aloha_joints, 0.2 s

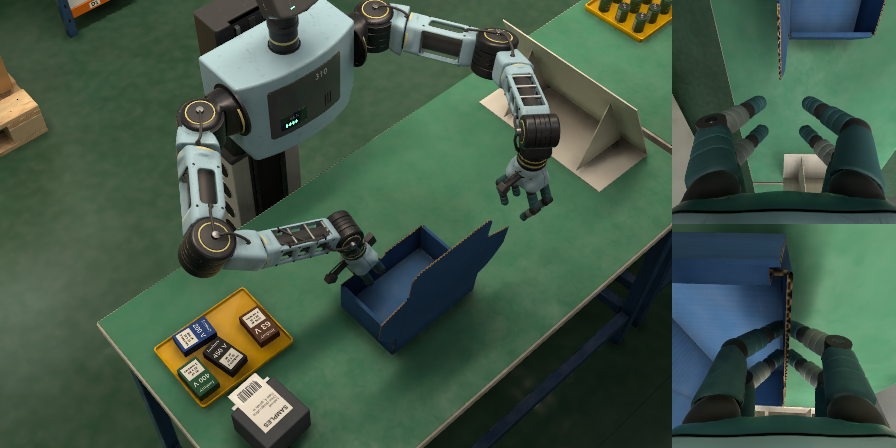R joints 83 40 -111 115 74 -51 -103, 384 -49 856, 3 31 -95, -100 -2 -4, 0, tips 19 -5 130, 19 7 130, -19 7 130, -19 -5 130. L joints 87 36 -73 75 -96 103 -142, 566 216 1061, 0 0 -100, -100 0 0, 36, tips 19 26 131, 19 -26 131, -19 -26 131, -19 26 131. Torso joints 733. Base. Camera 1192 -815 2500, -47 39 -80, 65 76 -1
[1.518, 0.632, -1.281, 1.311, -1.681, 1.804, -2.479, 0.32, 0.019, 0.026, 0.131, 0.019, -0.026, 0.131, -0.019, -0.026, 0.131, -0.019, 0.026, 0.131, 1.441, 0.691, -1.939, 2.014, 1.298, -0.896, -1.790, 0.00, 0.019, -0.005, 0.130, 0.019, 0.007, 0.130, -0.019, 0.007, 0.130, -0.019, -0.005, 0.130, 0.733, 0.000, 0.000, 0.000]

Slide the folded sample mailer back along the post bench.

[1.518, 0.637, -1.280, 1.321, -1.680, 1.805, -2.474, 0.32, 0.019, 0.027, 0.131, 0.019, -0.026, 0.131, -0.019, -0.026, 0.132, -0.019, 0.026, 0.131, 1.442, 0.693, -1.939, 2.020, 1.294, -0.898, -1.784, 0.00, 0.018, 0.019, 0.115, 0.019, -0.030, 0.097, -0.019, -0.026, 0.106, -0.019, 0.024, 0.111, 0.733, 0.004, 0.000, 0.000]
